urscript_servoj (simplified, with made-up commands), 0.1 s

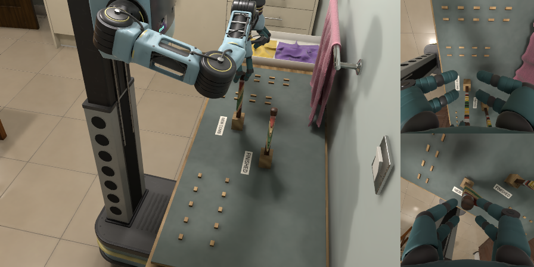R joints 73 6 -83 102 74 -99 148, 348 65 244, 1 0 -100, 58 -82 0, 32, tips 18 -24 131, 19 24 131, -19 23 131, -19 -23 131. L joints 68 75 -74 133 -98 90 61, 353 254 247, 0 0 -100, 100 6 0, 26, tips 19 21 109, 19 -21 109, -19 -21 109, -19 21 109. Torso joints 795. Base. Camera 527 -1064 976, -20 73 -66, 96 27 2
right: servoj([1.2797, 0.1130, -1.4413, 1.7835, 1.2975, -1.7217, 2.5840])
right: rq_move(183)
right: set_thumb([0.018, -0.024, 0.131])
right: set_index([0.019, 0.024, 0.131])
right: set_middle([-0.019, 0.023, 0.131])
right: set_ring([-0.019, -0.023, 0.131])
left: servoj([1.1827, 1.3065, -1.2902, 2.3252, -1.7071, 1.5707, 1.0604])
left: rq_move(195)
left: set_thumb([0.019, 0.021, 0.109])
left: set_index([0.019, -0.021, 0.109])
left: set_middle([-0.019, -0.021, 0.109])
left: set_ring([-0.019, 0.021, 0.109])
set_torso([0.795])
set_base([0.000, 0.000, 0.0000])

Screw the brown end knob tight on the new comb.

right: servoj([1.3253, 0.1379, -1.4733, 1.7794, 1.3378, -1.6794, 2.0639])
right: rq_move(182)
right: set_thumb([0.018, -0.025, 0.131])
right: set_middle([-0.019, 0.024, 0.131])
right: set_ring([-0.019, -0.024, 0.131])
left: servoj([1.1842, 1.3058, -1.2891, 2.3252, -1.7054, 1.5732, 1.0609])
left: rq_move(194)
left: set_index([0.019, -0.021, 0.108])
left: set_middle([-0.019, -0.021, 0.108])
left: set_ring([-0.019, 0.021, 0.108])
set_base([0.000, 0.000, -0.0002])
